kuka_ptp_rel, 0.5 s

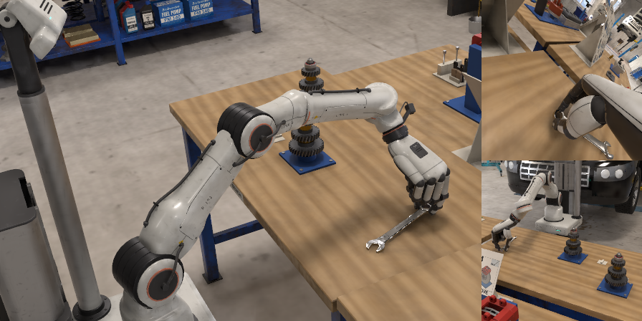R joints -13 46 61 -64 88 71, 792 36 21, 0 0 -100, 30 -95 0, 7, tips 22 47 177, 22 87 178, 10 63 89, -15 61 80, -31 60 73. Torso joints 380. Base. Camera -118 -1071 998, 31 81 -50, 91 -41 -10

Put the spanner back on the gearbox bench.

GRIP(32.3)
SET_thumb({thumb_x -0.9, thumb_y -21.0, thumb_z 0.2})
SET_index({index_x -1.0, index_y 19.1, index_z 0.3})
SET_middle({middle_x 0.0, middle_y -1.1, middle_z 6.0})
SET_ring({ring_x 0.3, ring_y -2.4, ring_z 5.6})
SET_little({little_x -0.7, little_y -1.9, little_z 3.9})
